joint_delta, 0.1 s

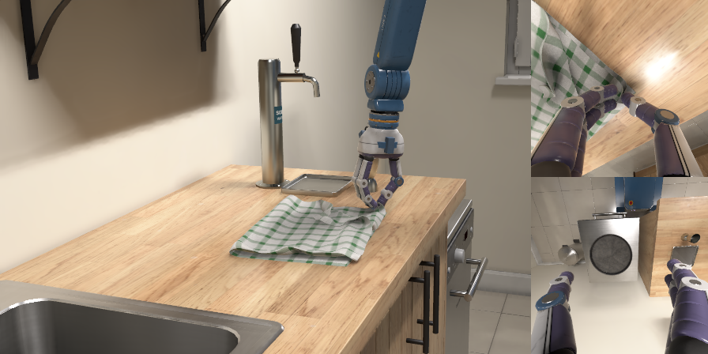R joints 164 1 84 -1 -79 -90, 533 -234 1334, 0 0 -100, 0 100 0, 126, tips 0 -75 146, 12 74 147, -12 74 147. L joints 131 22 117 -70 -17 92, 470 316 941, 7 7 -100, -74 -66 -10, 5, tips 0 11 145, 12 -11 147, -12 -11 147. Torso joints 838. Camera 76 1709 1340, 40 -88 -23, -91 -41 -4

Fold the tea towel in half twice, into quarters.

L500503492562495437495t500495500i500505500m500505500
